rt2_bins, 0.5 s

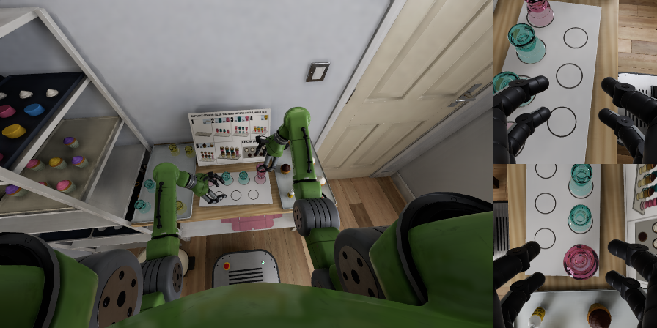R 508 -116 209, 1 38 -93, 100 -1 0, 67, tips 19 -42 147, 18 41 147, -18 41 147, -18 -41 147. L 418 83 129, 6 -61 -79, -100 -8 -1, 51, tips 19 33 147, 18 -34 147, -18 -34 147, -18 34 146. Base. Camera 102 -7 817, 54 -5 -84, -9 -100 0

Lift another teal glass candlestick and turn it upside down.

0 126 130 129 139 128 128 121 128 128 128 128 128 128 128 128 128 128 128 128 133 136 130 129 129 126 151 128 128 128 128 128 128 128 128 128 128 128 128 128 128 128
